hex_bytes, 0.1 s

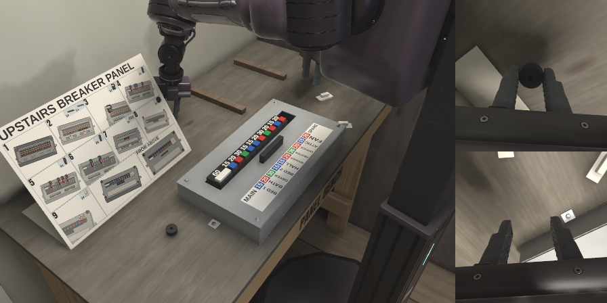R 247 625 1073, 0 100 0, 46 0 -89, 44. L -184 707 997, -13 99 -3, 96 14 25, 27. Base. Camera 1572, -1 65 76, 100 1 0

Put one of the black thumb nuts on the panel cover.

80080080080080080099F7708BA7AA7E17AE5E1FF3800800800
